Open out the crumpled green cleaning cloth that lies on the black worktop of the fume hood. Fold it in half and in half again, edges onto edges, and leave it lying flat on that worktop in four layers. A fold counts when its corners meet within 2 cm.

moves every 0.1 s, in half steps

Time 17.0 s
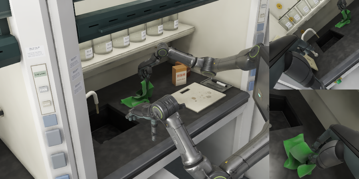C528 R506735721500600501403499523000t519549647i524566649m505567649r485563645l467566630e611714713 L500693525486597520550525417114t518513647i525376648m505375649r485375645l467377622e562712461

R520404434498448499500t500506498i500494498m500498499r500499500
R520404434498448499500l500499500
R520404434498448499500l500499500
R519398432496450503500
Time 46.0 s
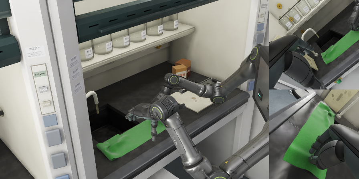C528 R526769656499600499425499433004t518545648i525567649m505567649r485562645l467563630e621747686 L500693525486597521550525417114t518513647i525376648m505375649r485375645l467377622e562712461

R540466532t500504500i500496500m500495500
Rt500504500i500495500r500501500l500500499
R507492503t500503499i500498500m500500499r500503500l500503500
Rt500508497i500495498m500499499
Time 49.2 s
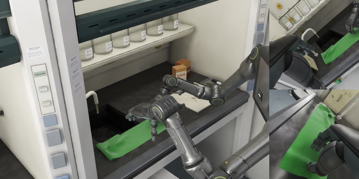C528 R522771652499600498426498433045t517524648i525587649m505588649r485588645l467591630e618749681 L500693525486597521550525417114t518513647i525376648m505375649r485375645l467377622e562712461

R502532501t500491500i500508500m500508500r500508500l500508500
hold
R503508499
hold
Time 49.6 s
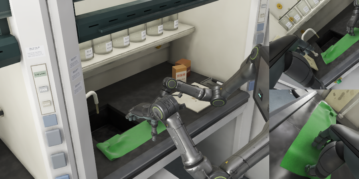C528 R522774652498600499425498433060t517517648i525595649m505595649r485596645l467599630e619750680 L501693525486597521550525417114t518513647i525376648m505375649r485375645l467377622e562712461

Rt501498500
hold
Rt501498500
Rt501501500i500499500r500497500l500498500
R505504503t501505500i499497500m500499500r500494500l500495500
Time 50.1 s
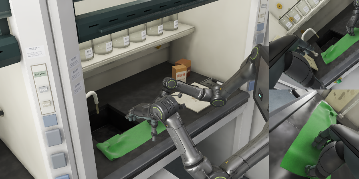C528 R522774652499600499426498433061t517516647i525595649m505595649r485596645l467599630e618750679 L500693525486597521550525417114t518513647i525376648m505375649r485375645l467377622e562712461

R508504506t501510500i499495500m500497500l500494500
R510504507t501512499i500494499
R510504507t501511499m500496499r500498500l500497500
R509504504t501510499i500496499m500496499r500497500l500497500
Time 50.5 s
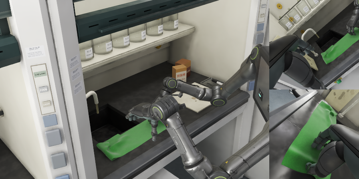C528 R523774653499600499426498433048t518525647i525589649m505593649r485590645l467592630e619750680 L501693525486597521550525417114t518513647i525376648m505375649r485375645l467377622e562712462

R509504504t501507500i500496500m500496500r500496500l500496500
R509502504t501506500m500497500r500496500
R509502504t501506499i500497500m500497500r500496500l500497500
R508504506t501506499i500497500m500496500r500496500l500496500
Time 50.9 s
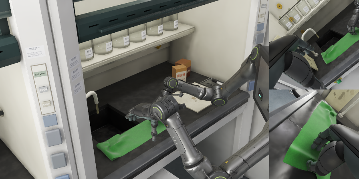C528 R524774654499600499426498433038t518531647i525585648m505588648r485585645l467588630e620750681 L500693525486597521550525417114t518513647i525376648m505375649r485375645l467377622e562712461

R508502506499500502500t500504500
R510502507t500505500i500497500m500497500r500497500l500497500
R510502507i500497500m500497500l500497500
R510502507t500504500i500496500m500496500r500497500l500497500
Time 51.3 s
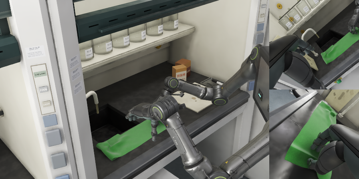C528 R525774655498600499426498433029t518536646i525582648m505584648r485582645l467584630e622750682 L500693525486597521550525417114t518513647i525376648m505375649r485375645l467377622e562712461

R508502506t500503500i500496500r500497500l500497500
R508502506t500503500i500496500m500497500r500497500l500497500
R508502506t500503500i500496500m500497500r500497500l501496500
R510502507m500497500r500497500
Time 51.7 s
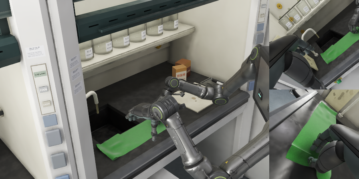C528 R526774656498600498426497433021t519541646i525578649m505581648r485578645l467580630e623750684 L500693525486597521550525417114t518513647i525376648m505375649r485375645l467377622e562712461

R510502507t500502500i500496500m500497500r500497500l500497500
R510502507t500502499i500496499m500497499r500497500l500497500
R510502507t500503499m500497499r500497500
R512500508m500497500r500497500l500497500
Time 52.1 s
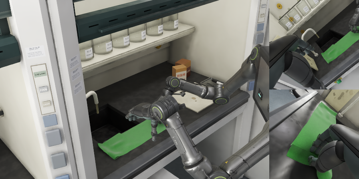C528 R527775657498600498426497433014t519544645i525573648m505577648r485574645l467576630e624749685 L500693525486597521550525417114t518513647i525376648m505375649r485375645l467377622e562712461

Ri500499500
Ri500499500
hold
R502498501t500501500i500499500m500499500r500499500
R502496501i500499500
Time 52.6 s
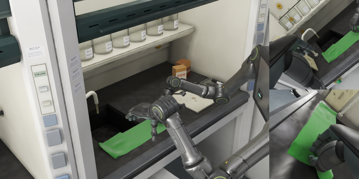C528 R528775657498600498426497433010t519545645i525572648m505575648r485572645l467574630e625749685 L500693525486597521550525417114t518513647i525376648m505375649r485375645l467377622e562712461

R502494501l500499500
R503494499t500501500i500498500m500499500r500499500
R503494499t500501500
R503494499t500502500m500499500l500499500
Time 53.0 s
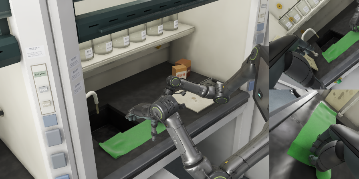C528 R528774658498600499426497433008t519546645i525570648m505574648r485571645l467573630e625749686 L500693525486597521550525417114t518513647i525376648m505375649r485375645l467377622e562712461

R503494499t499492503i500503501m500501501r500498500l500497500
Rt499495503i500500501m500497501r500495500l500494500
R501496498t499497502i500499501r500495500l500494500
Rt500503501m500495500r500495500l501494500
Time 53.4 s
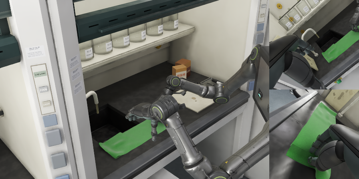C528 R528774657498600499426497433011t518542648i525570649m505571649r485566645l467568630e625749686 L500693525486597521550525417114t518513647i525376648m505375649r485375645l467377622e562712461

Rt500505500i500496500m500495500r500495500l501494499
Ri500496500m500495500r500495500l500494499
Rt500505500i500496500m500495500r500495500l500495500
Rt500504500i500496500m500495500r500495500
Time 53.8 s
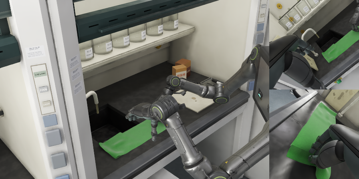C528 R528774657498600498426497433002t518546648i525566649m505565649r485560645l467561630e625749686 L500693525486597521550525417114t518513647i525376648m505375649r485375645l467377622e562712461

Rt500505500i500496500m500495500
Rt500506500i500495500m500494500
Rt500504500i500494500m500494500
Rt500502499i500493499m500493499
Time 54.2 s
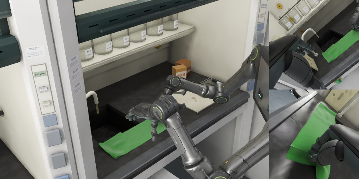C528 R528773657498600499426497433000t518546650i525564651m504562651r485558645l467560630e625749686 L501693525486597521550525417114t518513647i525376648m505375649r485375645l467377622e562712461

Rt500506498i500494499m500496498
Rt500512497i499494498m501495497
R503500499t501517495i499493497m501495497
R503496499t501519494i499493497
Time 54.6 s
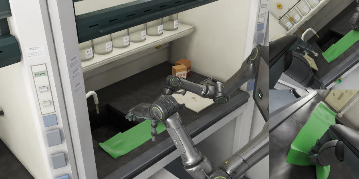C528 R528773657498600498426497433000t518545650i525561650m505562651r485558645l467560630e624749686 L500693525486597521550525417114t518513647i525376648m505375649r485375645l467377622e562712461

R503492499t501519494
R503488499
R502480501
R502470501
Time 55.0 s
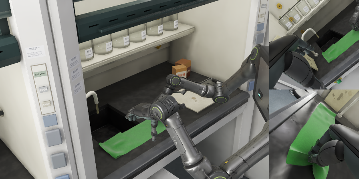C528 R528771657498600498426497433000t518545650i525561650m505562651r485558645l467560630e624748686 L500693525486597521550525417114t518513647i525376648m505375649r485375645l467377622e562712461

R506460505501500498500
R515452511502500496500
R530448525505500494500
R548442540506500492500
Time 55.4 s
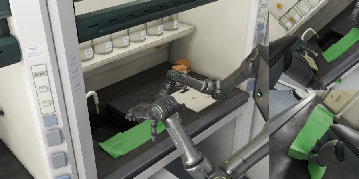C528 R531764660500600500426500433000t518545650i525561650m505562651r485558645l467560630e623745691 L500693525486597521550525417114t518513647i525376648m505375649r485375645l467377622e562712461

R564442552509500491500
R573440561509500491500
R576440564510500489500
R578440565510500489500
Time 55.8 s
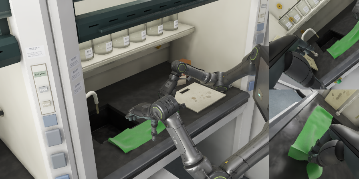C528 R542755670505600505426507433000t518545650i525561650m505562651r485558645l467560630e629736704 L501693525486597521550525417114t518513647i525376648m505375649r485375645l467377622e562712461

R578440565509500486500
R576442564510500487500
R575442562511500485500
R571442560514498484500
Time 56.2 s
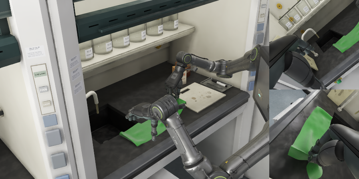C528 R554745681511599511426516434000t518545650i525561650m505562651r485558645l467560630e637722718 L500693525486597521550525417114t518513647i525376648m505375649r485375645l467377622e562712461

R572442558516500481500
R570442557516500481500
R567442555516500481500
R564442552515500483500
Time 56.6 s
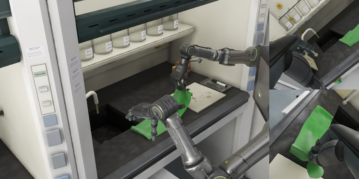C528 R566736690521596519429529436000t518545650i525561650m505562651r485558645l467560630e643706728 L500693525486597521550525417114t518513647i525376648m505375649r485375645l467377622e562712461

R549438541511500485500
R529430522506500492500
R503420499500500500500
R479410479495500506500
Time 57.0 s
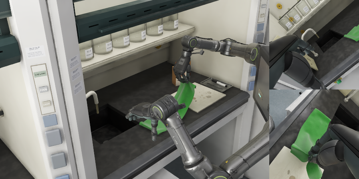C528 R570725694524594522430533437000t518545650i525561650m505562651r485558645l467560630e646691734 L501693525486597520550525417114t518513647i525376648m505375649r485375645l467377622e562712461

R462406463490500511500
R454402456488500512500
R451402453487500514500
R450400452487500514500
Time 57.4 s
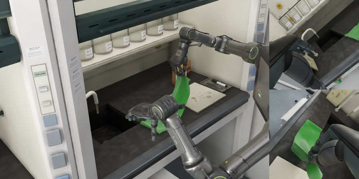C528 R562710687518597516428524435000t518545650i525561650m505562651r485558645l467560630e638686734 L500693525486597520550525417114t518513647i525376648m505375649r485375645l467377622e562712461

R447400449487500514500
R444400445487500514500
R440400443487500514500
R439400443486500516500
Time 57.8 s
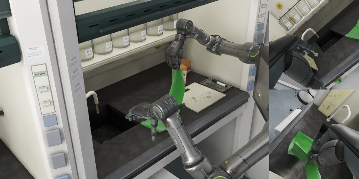C528 R552694679510599509427514433000t518545650i525561650m505562651r485558645l467560630e624685730 L500693525486597520550524417114t518513647i525376648m505375649r485375645l467377622e562712462

R439400443486500516500
R439400441486500516500
R441402442489500515500
R442406444489500515500m500494497
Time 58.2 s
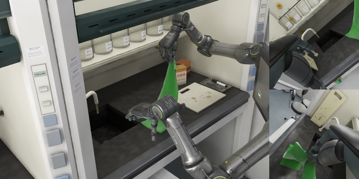C528 R541678669502600501426502433000t518545650i525561650m505561651r485558645l467560630e608683723 L500693525486597520550524417114t518513647i525376648m505375649r485375645l467377622e562712461

R450418450490500513500
R462434463491500509500
R477456474495500506500
Rt501519494
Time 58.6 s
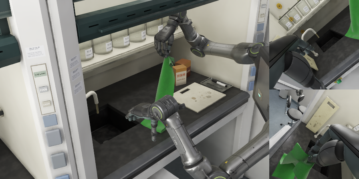C528 R534668663497600497426496433000t518546650i525561650m504560650r485558645l467560630e596680717 L500693525486597520550525417114t518513647i525376648m505375649r485375645l467377622e562712461

hold
hold
R503496499
hold
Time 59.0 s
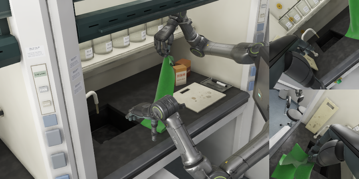C528 R534668663497600497426495433000t518546650i525561650m504560650r485558645l467560630e595679716 L500693525486597520550525417114t518513647i525376648m505375649r485375645l467377622e562712461

hold
hold
R504498497
hold
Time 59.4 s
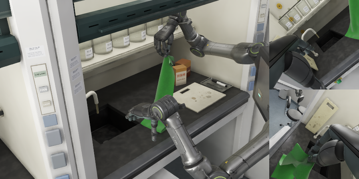C528 R534668663497600497426495433000t518546650i525561650m504560650r485558645l467560630e595679716 L500693525486597520550525417114t518513647i525376648m505375649r485375645l467377622e562712461

hold
hold
hold
hold
hold
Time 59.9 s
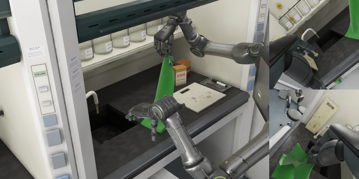C528 R534668663497600497426495433000t518546650i525561650m504560650r485558645l467560630e595679716 L500693525486597521550525417114t518513647i525376648m505375649r485375645l467377622e562712461

hold
hold
hold
hold
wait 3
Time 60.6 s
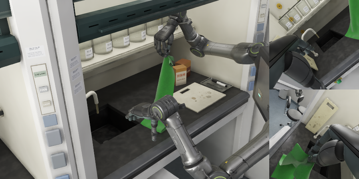C528 R534668663497600497426495433000t518546650i525561650m504560650r485558645l467560630e595679716 L500693525486597521550525417114t518513647i525376648m505375649r485375645l467377622e562712461

hold
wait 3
R511504505
R521512512504500497500
R536528526505500494500
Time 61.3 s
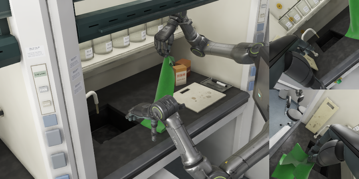C528 R535669664497600497426496433000t518546650i525561650m504560650r485558645l467560630e597679717 L500693525486597521550525417114t518513647i525376648m505375649r485375645l467377622e562712461

R550540539509500491500
R562552551510502489500
R571560560512502488500
R577564562513500486500
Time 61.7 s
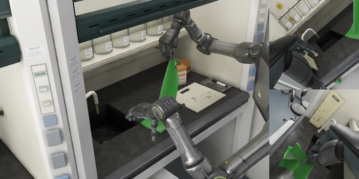C528 R544676671502600502426503433000t518546650i525561650m504560650r485558645l467560630e609679725 L500693525486597521550525417114t518513647i525376648m505375649r485375645l467377622e562712461

R577564562513500486500
R574562559514500484500
R569560555515500483500
R565558550516500479500
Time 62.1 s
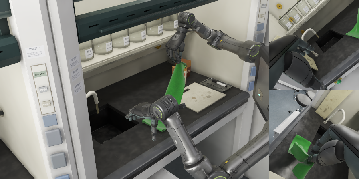C528 R556687682510599510426514434000t518546650i525561650m504560650r485558645l467560630e627676733 L501693525486597521550525417114t518513647i525376648m505375649r485375645l467377622e562712461

R559556548519500478500
R557554544520500476500
R555554543522500477500
R552550540519500478500
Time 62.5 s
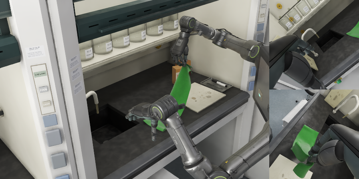C528 R565696690523595520429530436000t518546650i525561650m504560650r485558645l467560630e634676735 L500693525486597521550525417114t518513647i525376648m505375649r485375645l467377622e562712461

R549546536518500480500i499493497
R539534529514500484500
R528524520511500490500
R517512510507500494500
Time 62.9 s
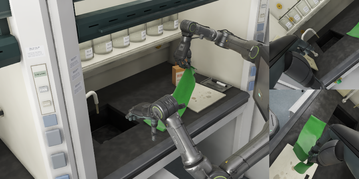C528 R572703696531591528433542439000t518546650i525561650m504560650r485558645l467560630e638677735 L500693525486597520550525417114t518513647i525376648m505375649r485375645l467377622e562712461

hold
hold
hold
hold
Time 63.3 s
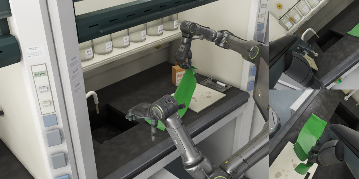C528 R573704697533590529433544440000t518546650i525561650m504560650r485558645l467560630e638678735 L500693525486597520550525417114t518513647i525376648m505375649r485375645l467377622e562712461

hold
hold
hold
hold
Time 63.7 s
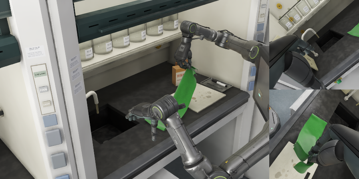C528 R573704697533590529433544440000t518546650i525561650m504560650r485558645l467560630e638678735 L500693525486597520550525417114t518513647i525376648m505375649r485375645l467377622e562712461

hold
hold
hold
R509500504504498497500
R518502513505498494500
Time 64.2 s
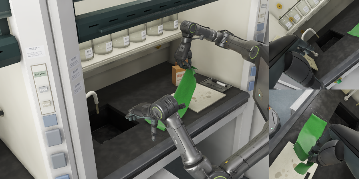C528 R573704697533590530433544440000t518546650i525561650m504560650r485558645l467560630e638678735 L500693525486597520550525417114t518513647i525376648m505375649r485375645l467377622e562712461

R534508527510496489500
R546512539513494486500
R555514548517492483500
R560516550519492482500
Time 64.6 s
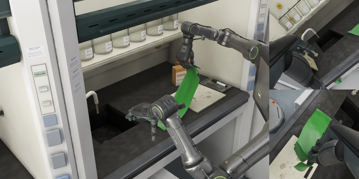C528 R578706702537586535438551441000t518546650i525561650m504560650r485558645l467560630e642675737 L500693525486597521550525417114t518513647i525376648m505375649r485375645l467377622e562712461

R560516552520492481500
R557516549519492482500
R548512540516494485500
R537508530511494490500
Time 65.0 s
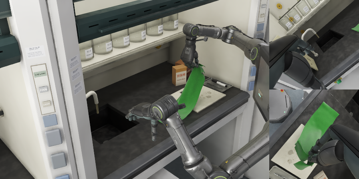C528 R588708712544577546447564445000t518546650i525561650m504560650r485558645l467560630e649670738 L500693525486597521550525417114t518513647i525376648m505375649r485375645l467377622e562712461

R523502517
R513500506504498497500
R506498501501500498500
hold
